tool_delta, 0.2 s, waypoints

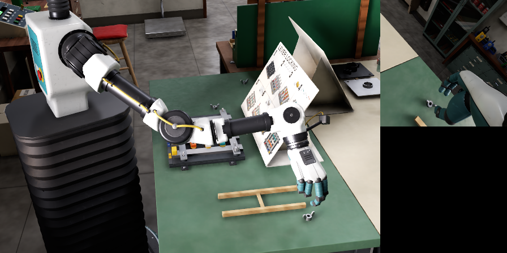R 283 794 949, 0 100 0, 37 0 -93, 31, tips 15 24 124, 24 69 125, 6 70 125, -10 40 66, -22 39 60. Base. Camera 877, -3 51 86, 100 5 0

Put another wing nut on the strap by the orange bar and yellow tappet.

R500500515500500500501t500500500m500499500r500501500l500500500 B500500500
